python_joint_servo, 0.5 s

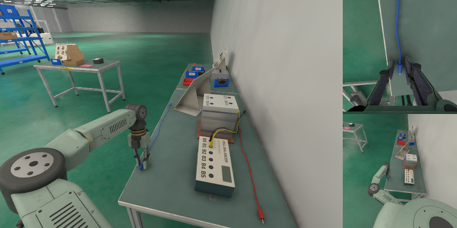R joints -82 102 100 87 69 92 -12, 622 325 22, -20 -12 -97, 16 -98 9, 26. Torso joints 618. Base. Head 21 32. Camera 240 32 570, 79 31 -52, 36 -93 0
arm.servo_j([-1.425, 1.789, 1.739, 1.525, 1.207, 1.606, -0.202])
arm.gripper.move(0.026)
torso.move(0.618)
base.move(0.000, 0.000, 0.000)
head.move(0.369, 0.551)

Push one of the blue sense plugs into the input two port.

arm.servo_j([-1.426, 1.788, 1.740, 1.528, 1.210, 1.602, -0.204])
arm.gripper.move(0.000)
